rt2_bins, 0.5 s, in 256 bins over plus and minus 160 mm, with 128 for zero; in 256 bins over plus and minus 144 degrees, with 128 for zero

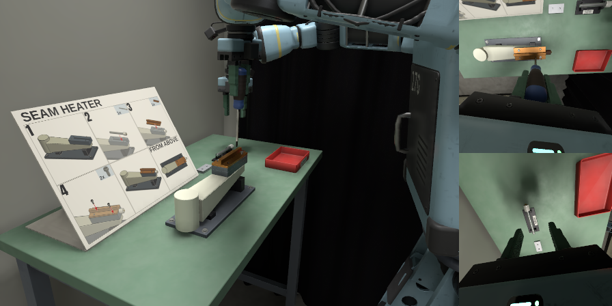R 579 -337 1010, -1 0 -100, -99 10 1, 52. L 469 -66 1130, 1 0 -100, -37 -93 0, 29. Base. Camera 206 681 1239, 34 -88 -33, -93 -36 1

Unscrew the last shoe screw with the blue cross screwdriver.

0 128 128 128 128 128 128 134 140 154 128 129 128 74 255 128 128 128
